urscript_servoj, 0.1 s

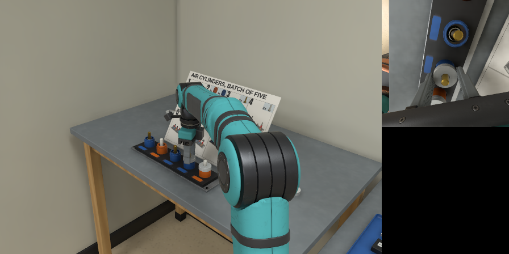R joints -79 14 88 0 78 119, 202 725 58, -1 0 -100, 64 76 -1, 42. Base. Camera -196 -215 664, 35 83 -43, 92 -39 1
servoj([-1.3765, 0.2524, 1.5286, 0.0056, 1.3633, 2.0751])
rq_move(159)
set_base([0.000, 0.000, 0.0000])

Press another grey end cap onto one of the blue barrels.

servoj([-1.3786, 0.2494, 1.5224, 0.0025, 1.3680, 2.0775])
rq_move(180)
set_base([0.000, 0.000, -0.0001])
